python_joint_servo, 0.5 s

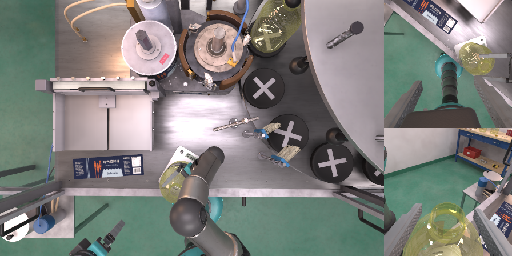R joints 135 4 140 124 -119 -94 2, 271 -154 252, 0 91 -42, 100 0 -1, 80. L joints 145 3 -102 53 -39 115 -124, 339 -18 527, 0 0 -100, 0 -100 0, 80. Torso joints 402. Camera 368 -388 1192, 3 1 -100, -71 -71 -3
right.servo_j([2.362, 0.075, 2.451, 2.171, -2.084, -1.636, 0.035])
right.gripper.move(0.080)
left.servo_j([2.525, 0.052, -1.779, 0.930, -0.687, 2.008, -2.159])
left.gripper.move(0.080)
torso.move(0.402)

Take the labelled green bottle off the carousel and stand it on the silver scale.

right.servo_j([2.461, 0.114, 2.290, 2.033, -2.230, -1.805, 0.143])
